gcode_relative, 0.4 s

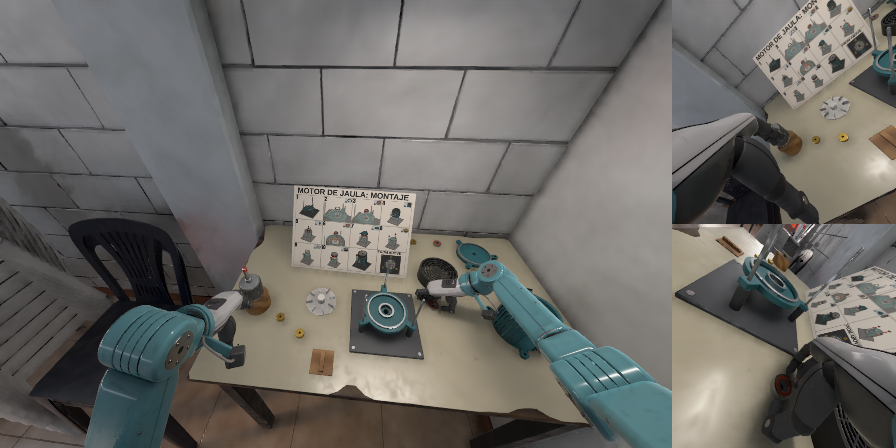R 516 -331 768, 0 0 -100, 50 87 0, 28, tips 16 17 107, 16 77 108, 6 43 74. L 364 190 965, 0 0 -100, -100 0 0, 96, tips 15 12 123, 21 -106 124, 4 -106 125. Base. Camera 135 -3 1430, 77 -3 -63, -4 -100 0

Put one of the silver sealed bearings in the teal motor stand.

T1 G91 G1 X0.1 Y0.2 Z-1.3 A0.0 B0.0 C0.0 S21.0
T1 M100 (thumb) 0.1 4.8 -0.7
T1 M100 (index) 0.0 -4.8 -0.1
